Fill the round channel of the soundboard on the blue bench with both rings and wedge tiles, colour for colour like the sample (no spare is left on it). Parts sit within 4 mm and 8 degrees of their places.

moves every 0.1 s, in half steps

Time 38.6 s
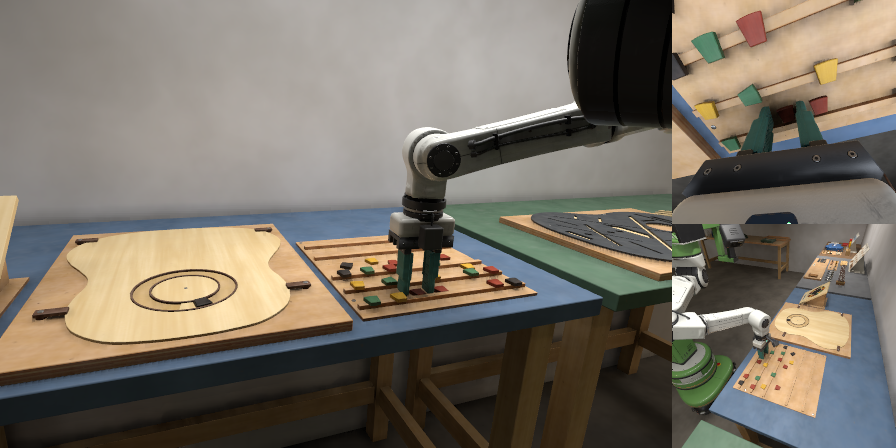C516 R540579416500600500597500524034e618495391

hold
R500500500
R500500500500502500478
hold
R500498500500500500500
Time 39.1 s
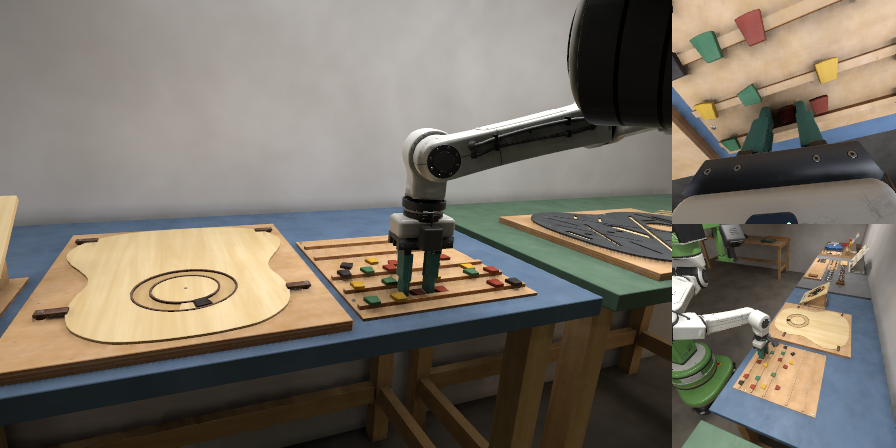C516 R540579416500600500597500523034e619495391

hold
hold
R500500500
hold
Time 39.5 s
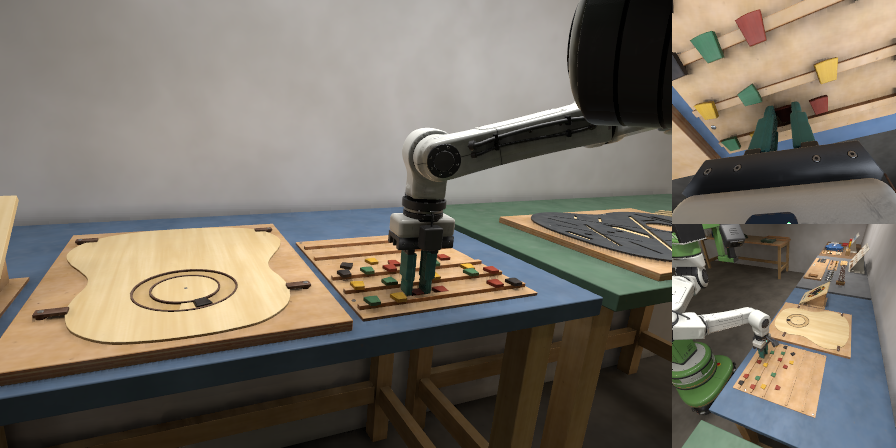C516 R540579416500600500597500523022e619495391

hold
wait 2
R500490500
R499480498
R493470498
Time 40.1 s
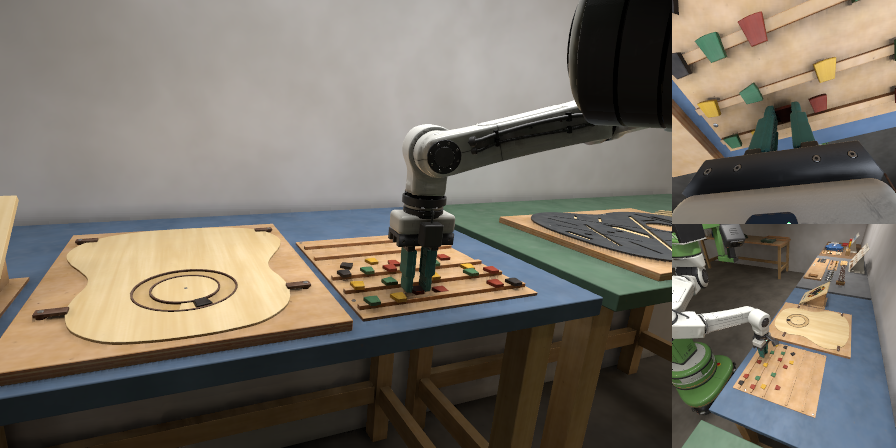C516 R540577416500600500597500523022e619494391

R482466497500502500500
R462468493500510500500
R444474490499520498500
R433482489499534498500
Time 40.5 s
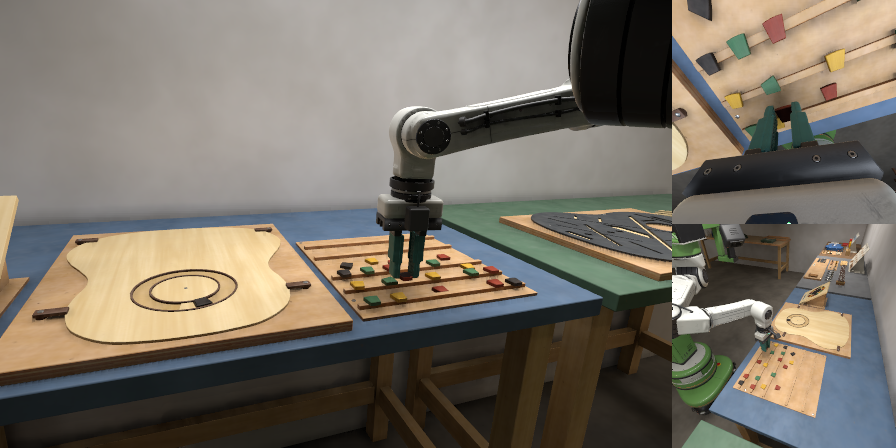C516 R533571415500600500599500516022e614491395

R430488488500546497500
R430490486500556497500
R430488486500564497500e436508536
R432490487500568497500e432504534
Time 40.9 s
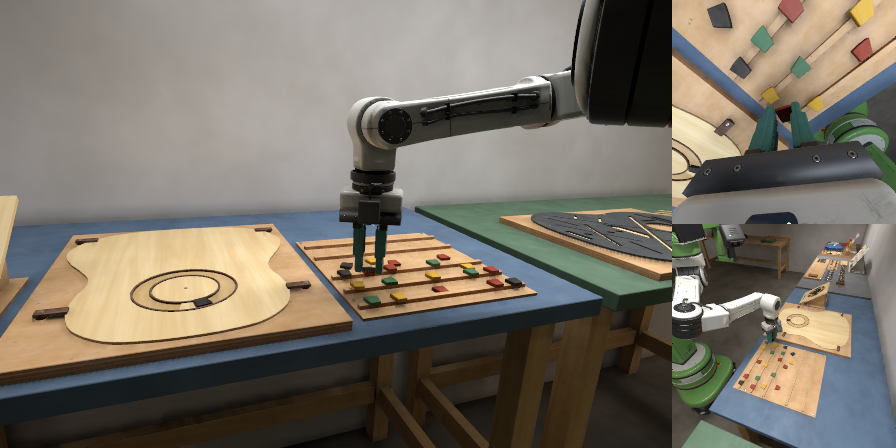C516 R518568412502600499597497476022e601494403

R429494487502568496500
R430498486502568496500
R430496486503566497500
R432496484503566497500
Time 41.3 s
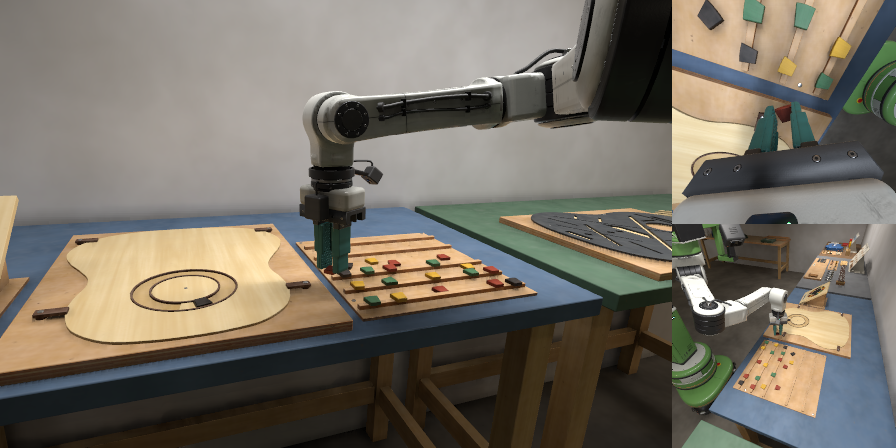C516 R503567409505600499573496432022e585496409

R432498484503568497500
R432500484505568496500e426508515
R432500484505568496500e424506512
R432502487505568496500e426510508
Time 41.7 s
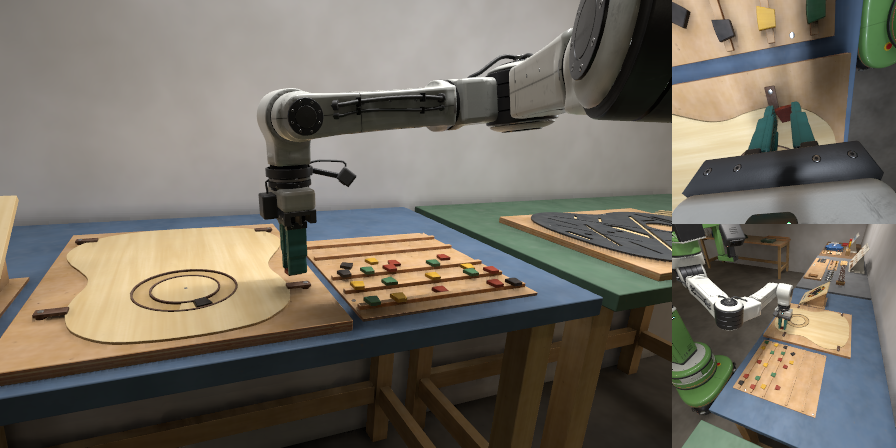C516 R488567405507600499532497405022e569498412

R433506489503568497500e427514504
R430508488505564496500e425514501
R432510487505560496500e425514498
R437512488506548498500e431510496
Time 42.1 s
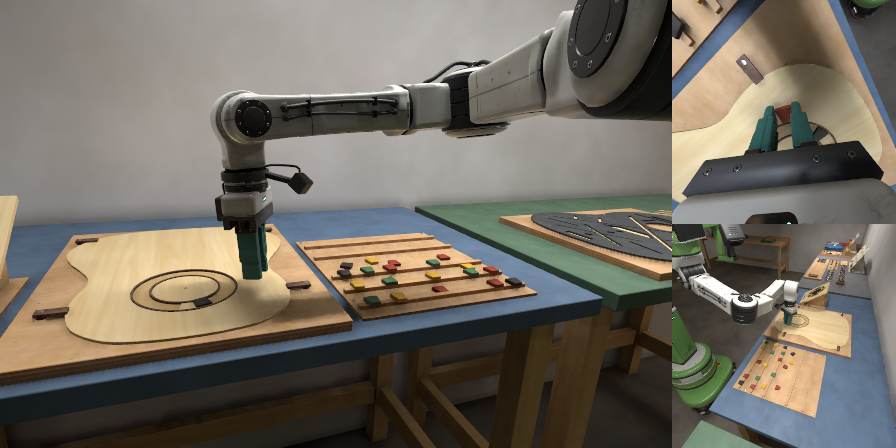C516 R473569403510600498484499401022e553501412

R446512488504536499500e442510494
R462512493503524500500e461512494
R479510497500514500500e478510495
R490508498500508500500e490504498
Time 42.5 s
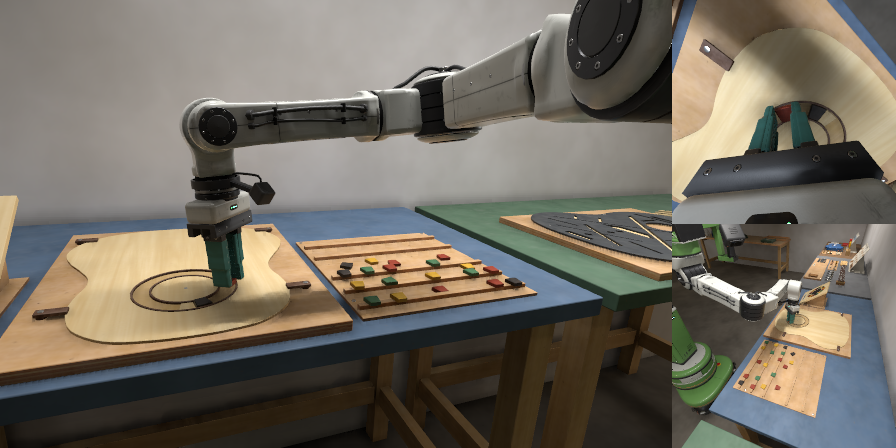C516 R465572401510599498465502406022e544504411

hold
R500502500
hold
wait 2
R502504499
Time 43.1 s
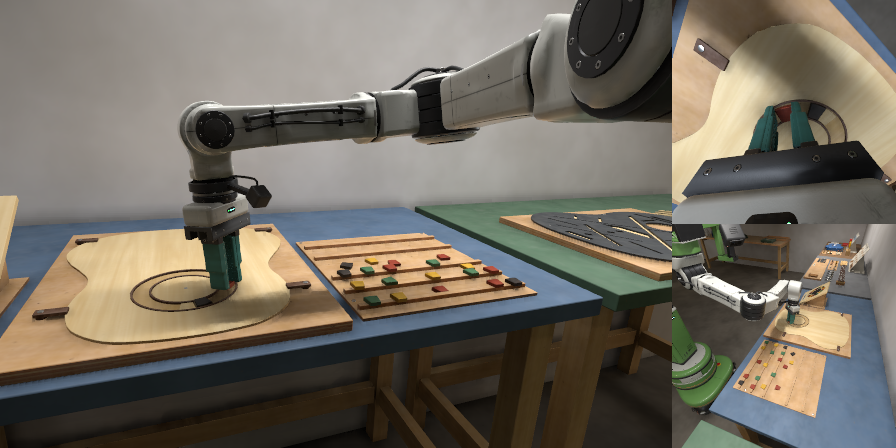C516 R464572401510599498464502407022e543504411

R503510497
R500512497
R499508498
R497504500
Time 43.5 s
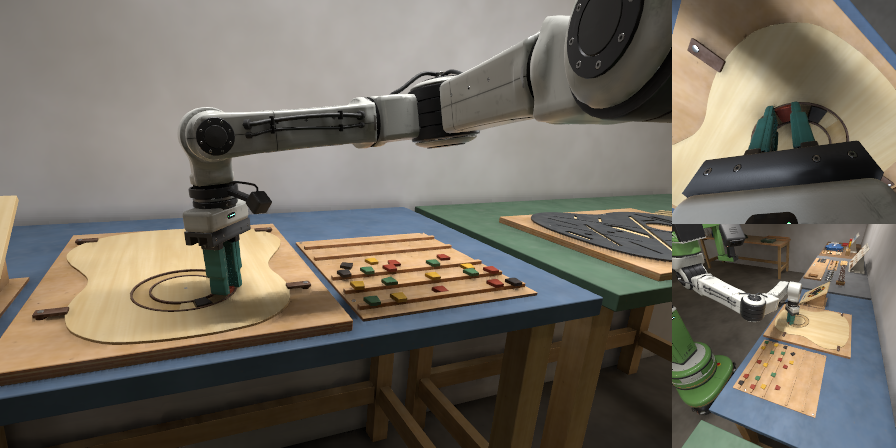C516 R464575401510599498464502407022e543505411

R494502500
R497502500502500506500
R500502500503500513500
R502502499502500514500
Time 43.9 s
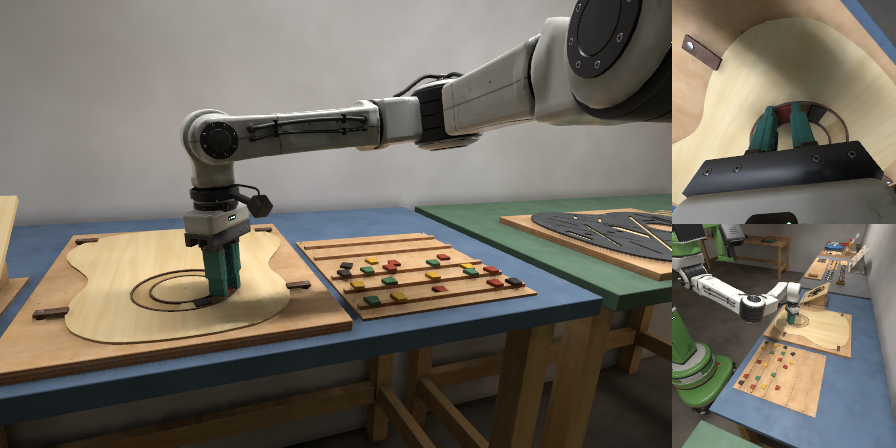C516 R464575401506600499463501407022e545506411

R502504499501500510500
hold
R500500500501500502500
hold
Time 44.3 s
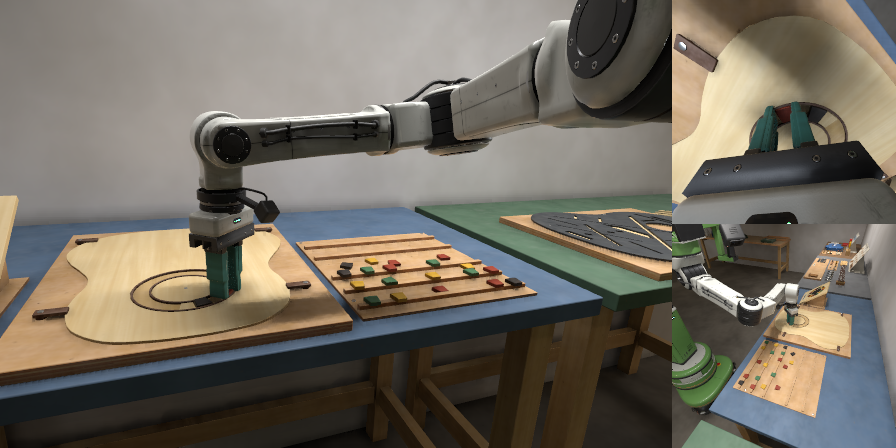C516 R464576401501600500463500407022e548508411

hold
R502498499500500500514
R502498499500500500504
hold
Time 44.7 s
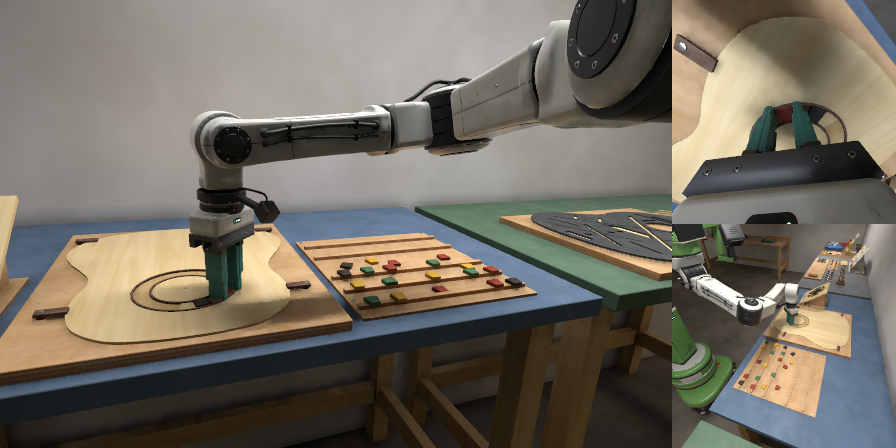C516 R464576400501600500463500407031e548508411

hold
hold
hold
R500498500
R501490502
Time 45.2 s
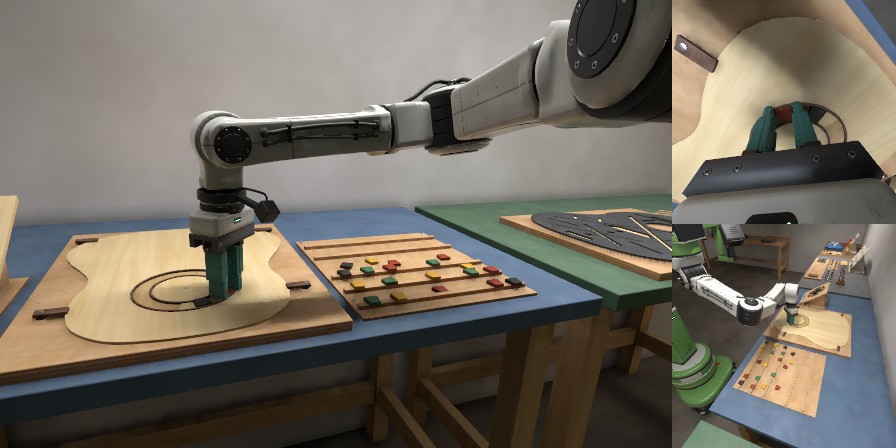C516 R464576400501600500463500407026e548508411

R504480502
R521472509500490500500
R541470515500482500508
R566472523500478500500e570476506
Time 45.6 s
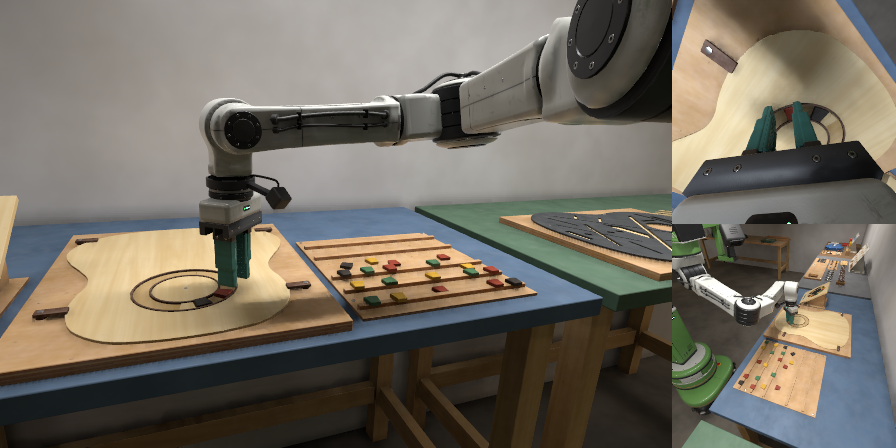C516 R468570402501600500470500405026e553505412

R587478529500476500500e589472503
R606484536500476500500e607476496
R619488538500476500500e619484486
R624494539500476500500e626488475
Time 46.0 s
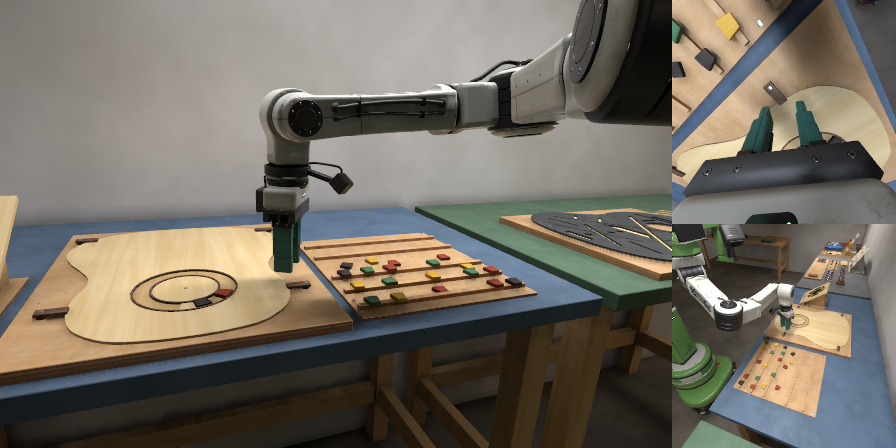C516 R490567410500600500487501401034e575500411

R624498539499476498500e619488467
R623500540499478498500e615484460
R624498542500478500500e608480454
R624500542500476500500e602480448
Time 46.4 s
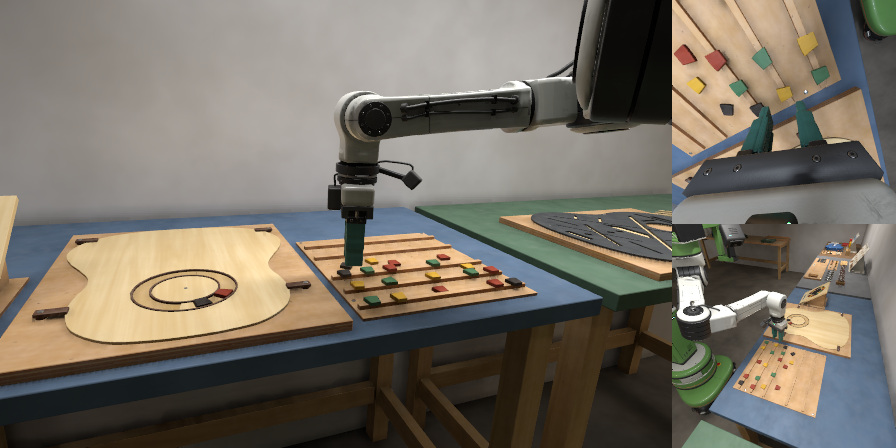C516 R516567418500600500504500400034e600497403

R620504543500476500500
R608510537500476500500
R592514532500476500500
R573514525500476500500
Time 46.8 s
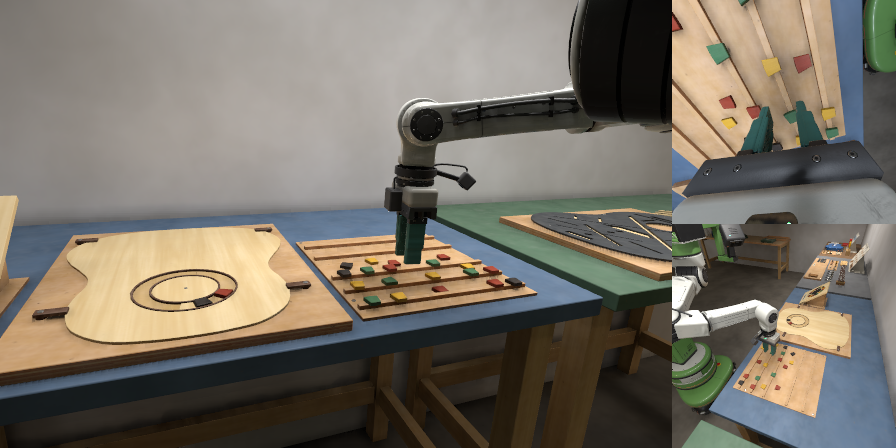C516 R540568427500600500522500403034e617495392

R558516519500478500500
R539516512500482497500
R522514505502488499500
R508508501500494500500
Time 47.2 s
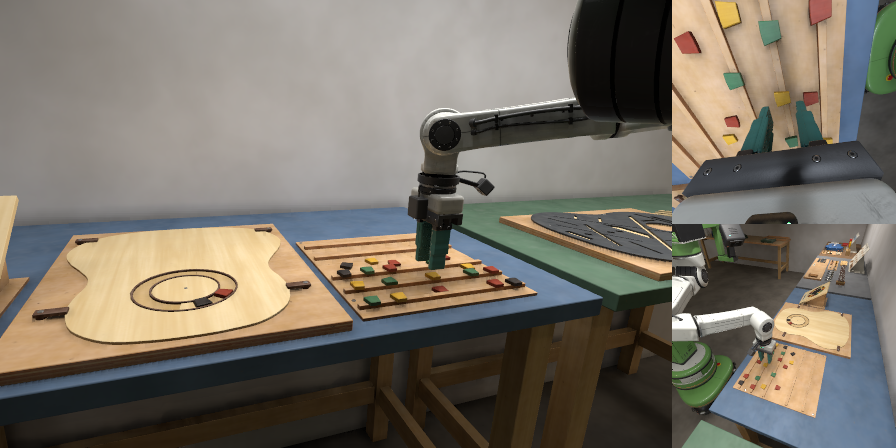C516 R548571429500600500535500406034e622496387

R503504500500498500500
R500502500
hold
hold
hold
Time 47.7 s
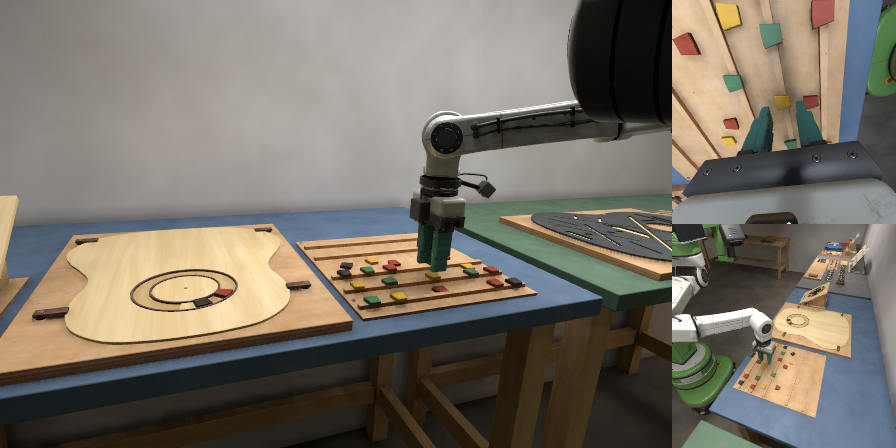C516 R549572430500600500536500407034e622497387

R503514500e498500501
R504526502500498500500
R504524502
R500514500
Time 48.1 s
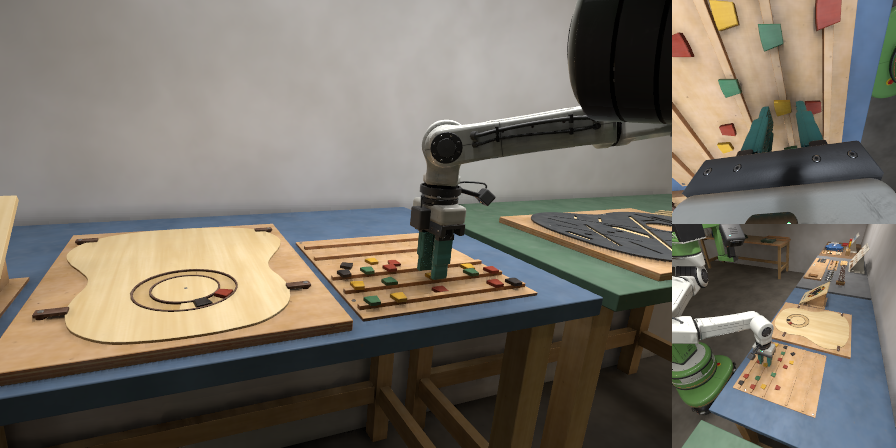C516 R550576430500600500537500407034e622498387

R500506500
hold
hold
R500498500500500500478
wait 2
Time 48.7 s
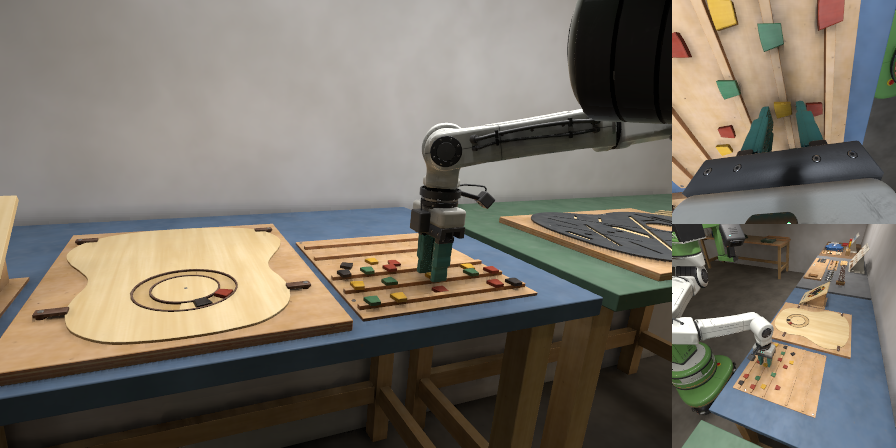C516 R550577430500600500537500407034e622499387

hold
hold
hold
hold
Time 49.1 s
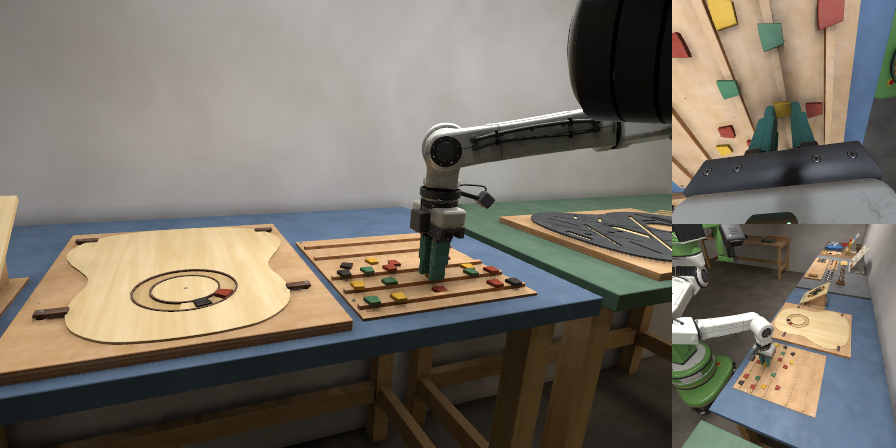C516 R550577430500600500537500407022e622498387

hold
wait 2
R499490498
R495480497500502500500
R479472494500510500500
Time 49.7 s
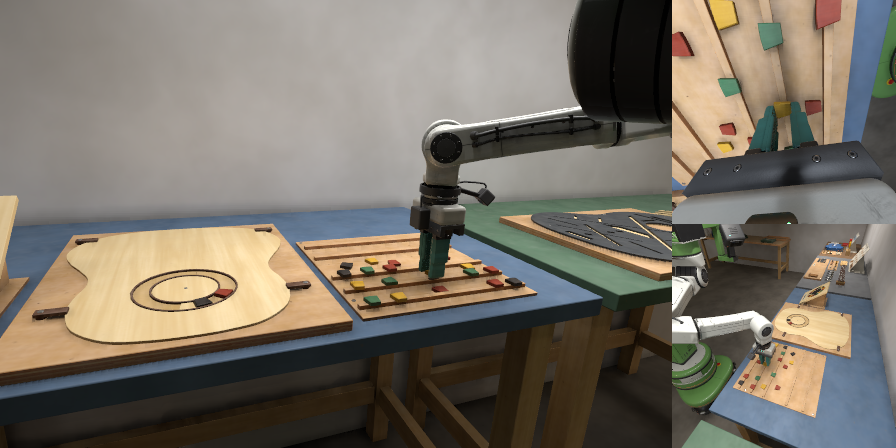C516 R550576430500600500537500407022e622497387

R457472489499520498500
R430474486500534497500
R409476480500546497500
R393480475502560496500e420506557
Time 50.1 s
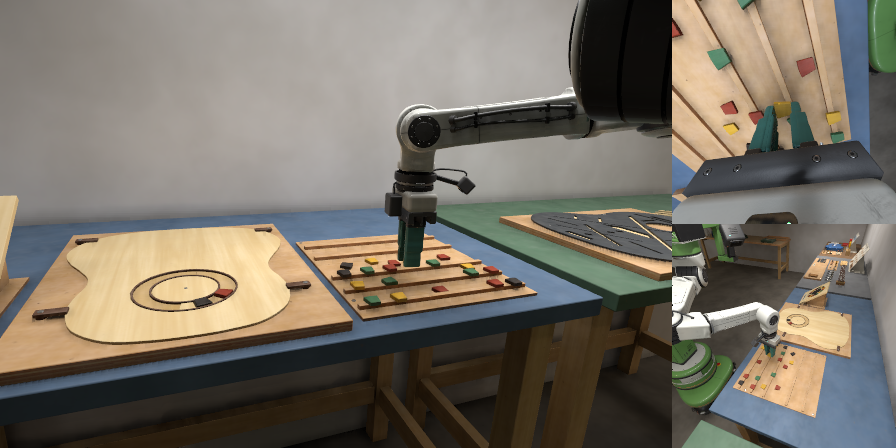C516 R536570426501600500513500401022e614497395

R385486472502570496500e408504559
R378492470503574497500
R375496470503576497500
R375498470505576496500
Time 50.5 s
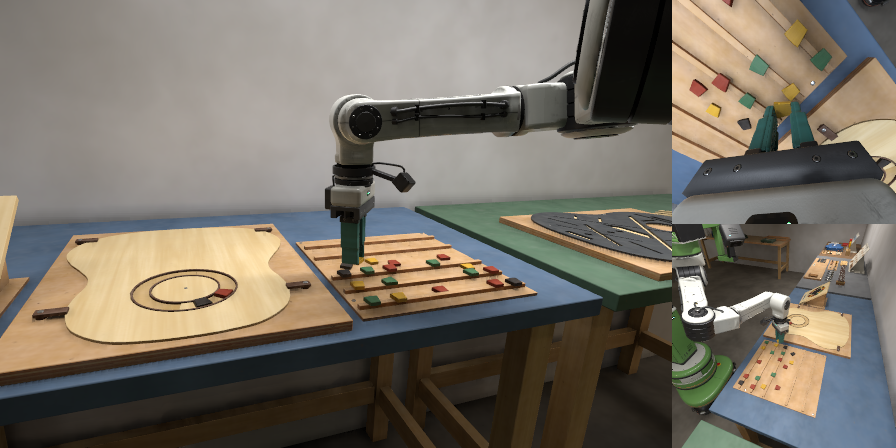C516 R510568420505600500461502408022e592500406

R376500468506576498500e378512535
R376502468506576498500
R378502470506576498500
R387506472506570498500
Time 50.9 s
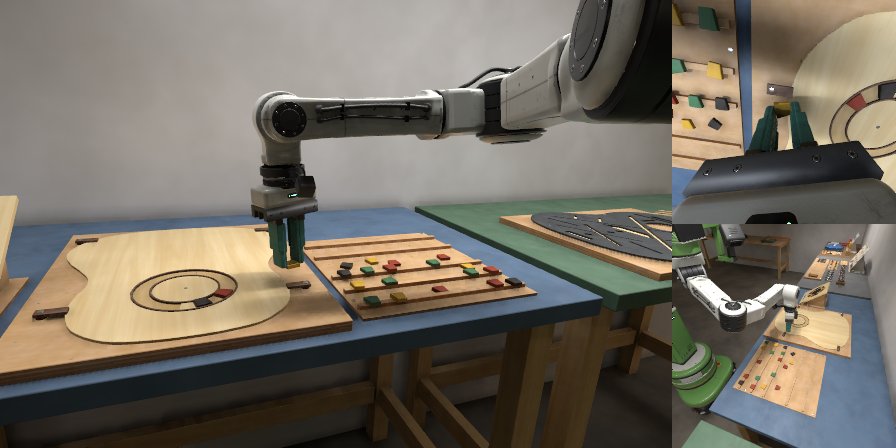C516 R483568414508600501418507443022e564503412

R403508475506562498500e397514498
R424512481507550499500e420508495
R442514487506538500500e440508493
R464514491503524500500
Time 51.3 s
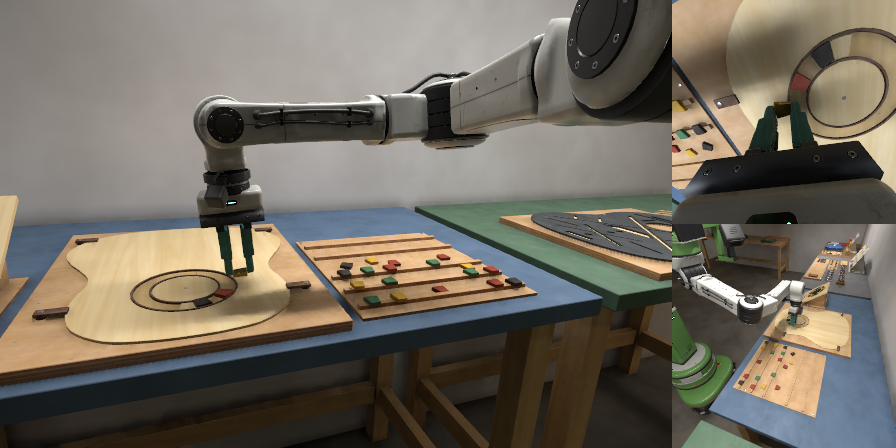C516 R466571409510599502403510478022e546506411

R481512496502514499500
R492508499
R497504500501502502500
hold
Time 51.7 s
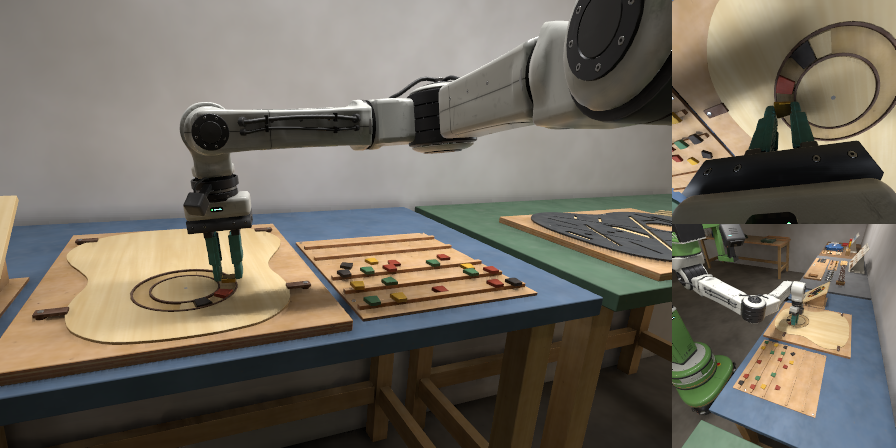C516 R463573409510599502402511485022e543507411

hold
hold
R500506500
R500512497
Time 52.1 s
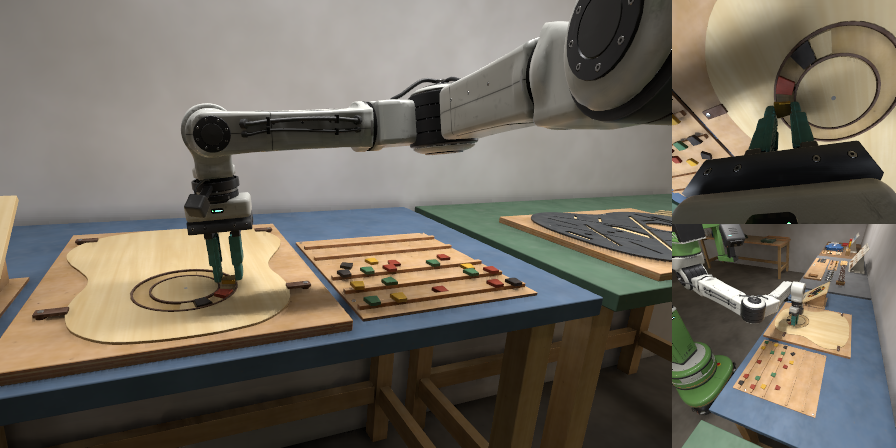C516 R463573409510599502402510485022e543508411

R500512497499502498500
R500508497500504500500
R499504493500510500500
R500502487500518500500
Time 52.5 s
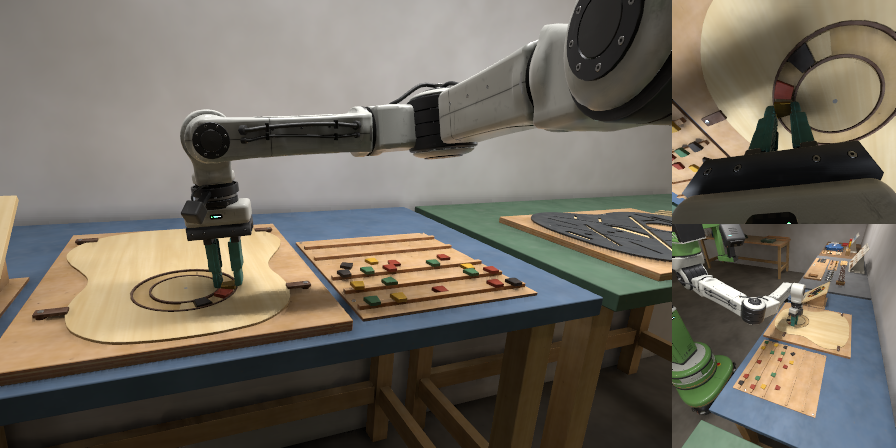C516 R463575407510599501401511490022e543509410

R498500486500522500500
R501500486500524500500
R502500487500524500500
R501500489500524500500
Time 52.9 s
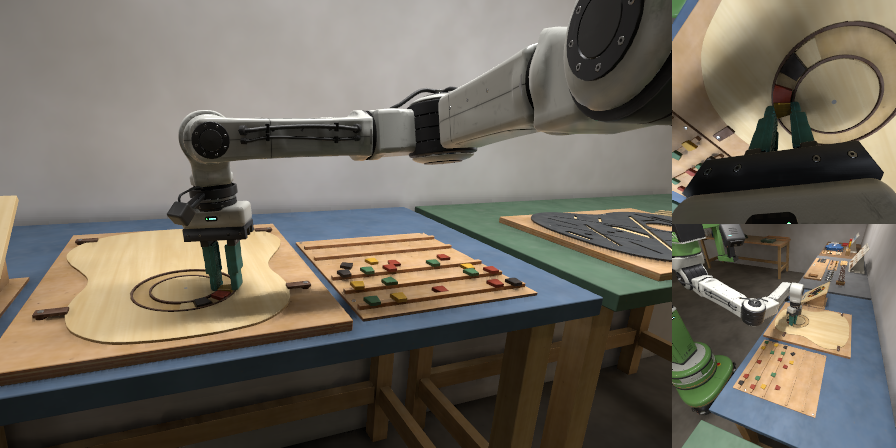C516 R463575405510599499401510508022e543511410

R500500487500524500500e500500500
R500500487500522500500
R498498491500516500500
R498500494498510501500
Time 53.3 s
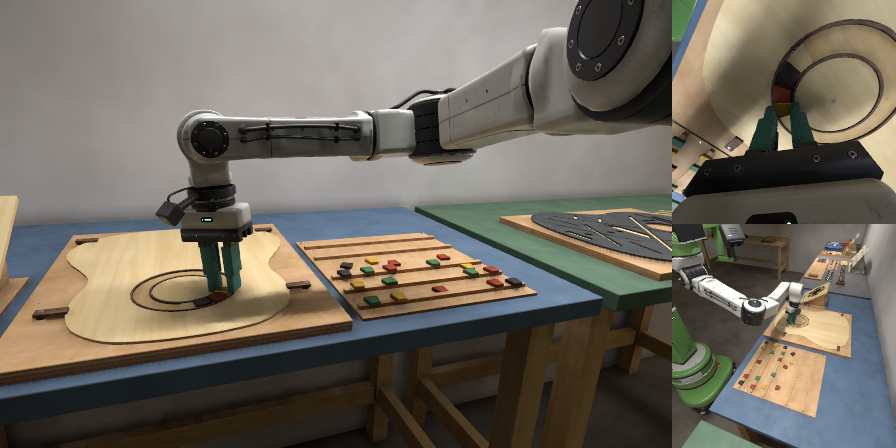C516 R463575403510599498403510522022e543511410

R497502497501506507500
R499502496502504512500
R502502496502504512500
R503502497503502510500
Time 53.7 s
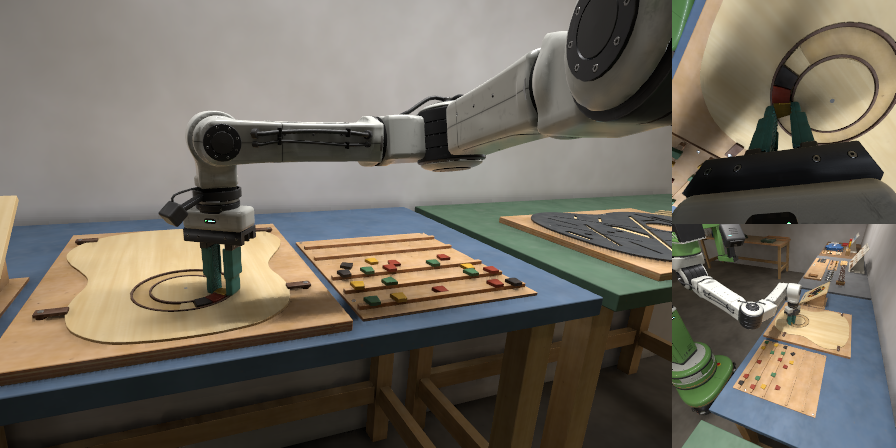C516 R463576402503600499403503525022e546514410

R503500500502500506500
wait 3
R500500500500500500515
R500500500500500500512
hold
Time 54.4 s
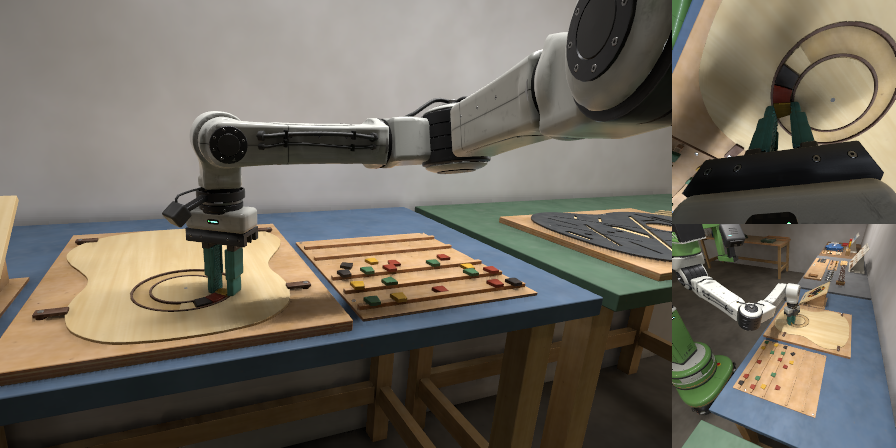C516 R463576402501600500403501525022e548514410

hold
hold
hold
R500494500
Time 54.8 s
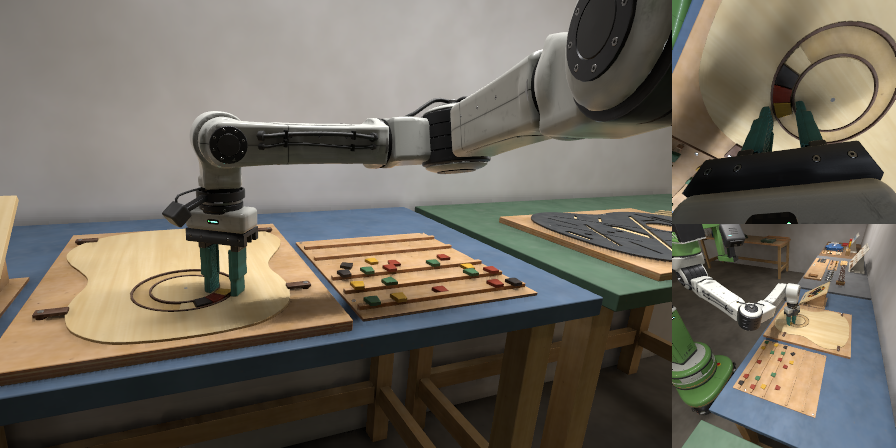C516 R463576402501600500403501525034e548514410

R499486498
R510478505500506500500
R527472516500514500500
R550472531500522500500e550482507
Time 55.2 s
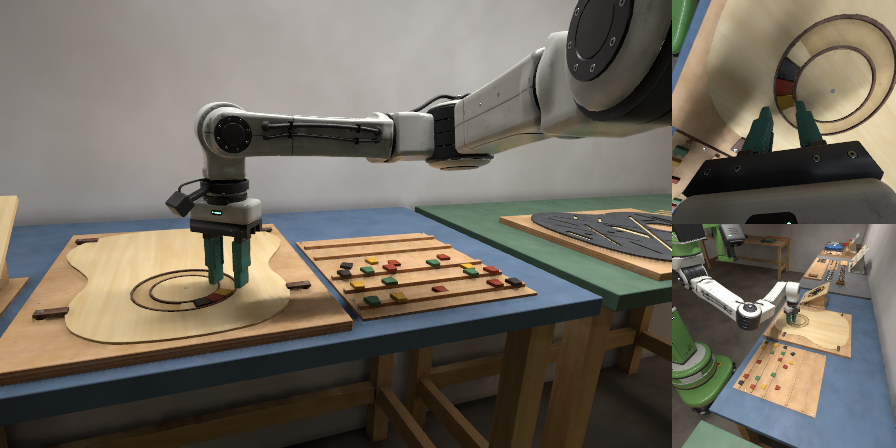C516 R465572403501600500405501530034e551513410

R570476543500524500500
R590482554500524500500
R607488562500524500500e606498492
R616490567500524500500e609492487
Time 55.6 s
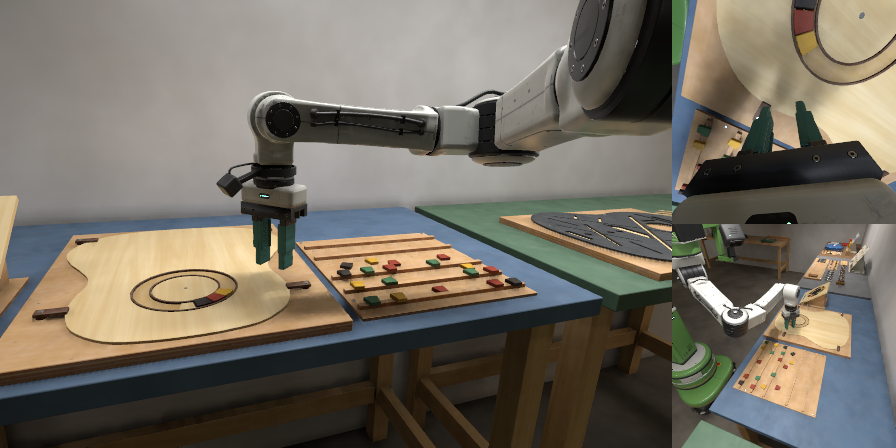C516 R484568415500600500411501546034e569511410

R615490568500524500500e602488482
R612492568500524500500e593492477
R614494566502524499500e590494471
R614498564502524499500e581498469
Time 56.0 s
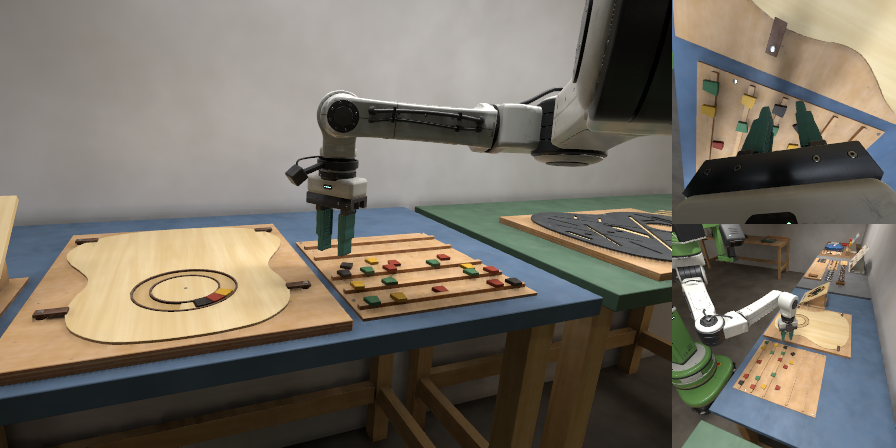C516 R508566429500600500421500561034e591509405

R611500563500526500500e572496468
R608502566500524500500e561496470
R609500567500524500500e554496470
R610504565500524500500e549494472
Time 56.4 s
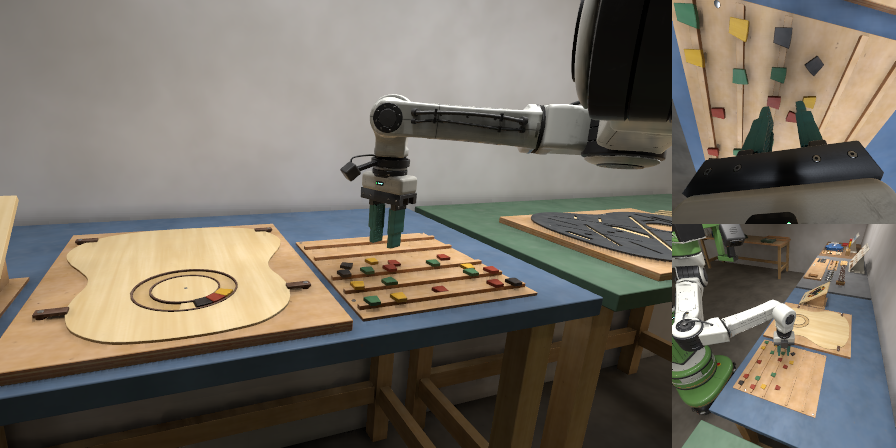C516 R532567443500600500434500575034e605509398

R611508566500524500500e542498472
R605512563502524499500e533500477
R596512555502524499500e524502482
R581514547502524499500e517504486
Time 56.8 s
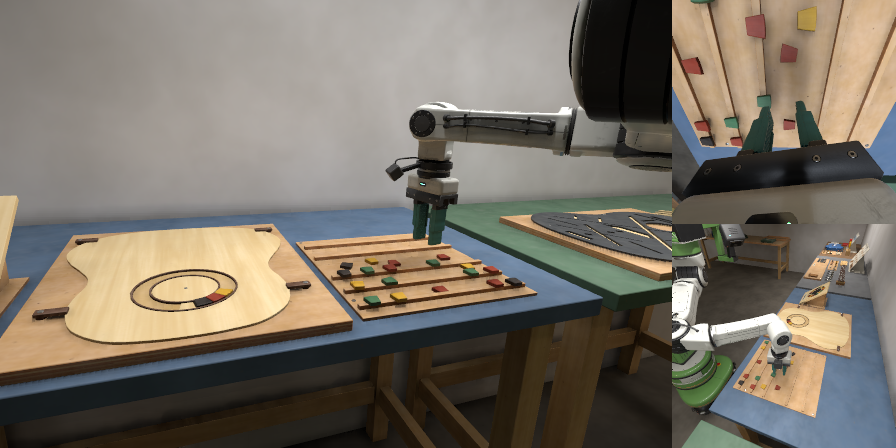C516 R554569457500600500448500586034e613509393

R562514536500524500500e508502494
R542516525500522500500
R526514515502516499500
R514510507502510499500
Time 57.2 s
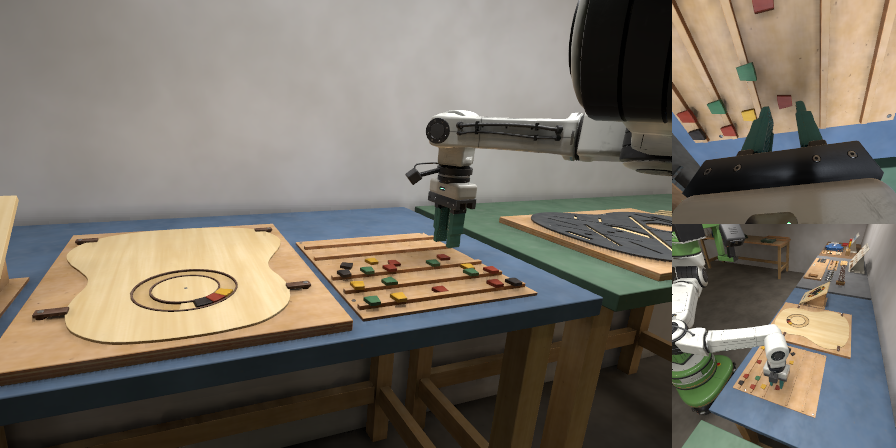C516 R564572463500600500462500593034e614510392

R504506502
hold
hold
hold
hold
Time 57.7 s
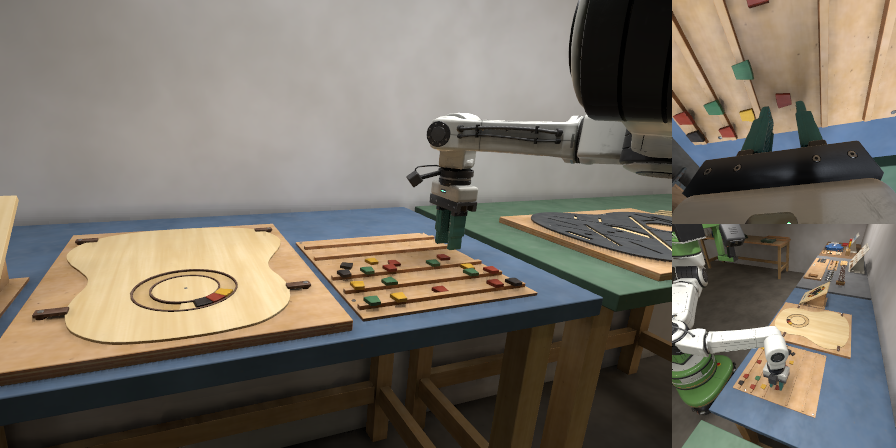C516 R565573463500600500464500593034e614510392

R497512500500502500500
R496524501
R497528500
R499522498
